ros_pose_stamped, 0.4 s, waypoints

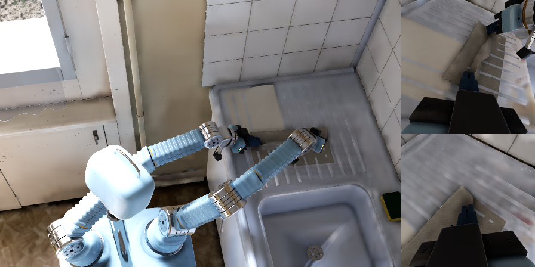R 226 -758 859, 38 -55 -74, -72 -68 14, 3. L 254 -528 856, 8 -81 -58, -98 -17 10, 2. Camera -719 -84 2672, 49 -12 -86, -18 -98 3
right_pose: {position: {x: 0.2259, y: -0.7580, z: 0.8589}, orientation: {x: 0.866, y: -0.348, z: 0.299, w: 0.200}}
right_gripper: {position: 0.0030}
left_pose: {position: {x: 0.2542, y: -0.5283, z: 0.8564}, orientation: {x: 0.693, y: -0.556, z: 0.320, w: 0.329}}
left_gripper: {position: 0.0018}

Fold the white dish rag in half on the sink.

right_pose: {position: {x: 0.2250, y: -0.7571, z: 0.8588}, orientation: {x: 0.871, y: -0.335, z: 0.273, w: 0.232}}
right_gripper: {position: 0.0055}
left_pose: {position: {x: 0.2537, y: -0.5269, z: 0.8585}, orientation: {x: 0.713, y: -0.527, z: 0.305, w: 0.348}}
left_gripper: {position: 0.0000}
